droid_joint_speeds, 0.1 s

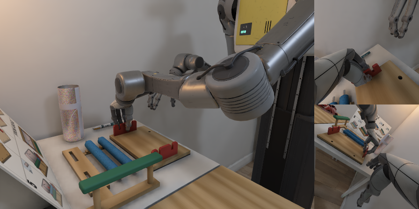R joints -24 14 -15 143 12 -74 -3, 369 -240 81, 9 3 -100, 93 34 10, 104, tips 9 -10 133, 25 112 135, 7 113 135, -11 113 131. L joints 49 18 -69 89 55 -46 5, 559 -134 39, -9 -10 -99, -33 94 -6, 3, tips 17 -39 134, 24 -58 136, 7 -58 135, -11 -57 131. Torso joints 821. Base. Camera 635 615 351, -25 -93 -28, -97 26 1

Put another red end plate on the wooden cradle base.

[0.00, 0.00, 0.00, 0.00, 0.00, 0.00, 0.00, 0.00, 0.000, 0.000, 0.000, 0.000, 0.000, 0.000, 0.000, 0.000, 0.000, 0.000, 0.000, 0.000, 0.00, 0.00, 0.00, 0.00, 0.00, 0.00, 0.00, 1.00, 0.025, 0.076, 0.025, 0.010, -0.065, 0.025, 0.001, -0.020, 0.007, -0.001, -0.010, 0.003, 0.000, 0.000, 0.000, 0.00]
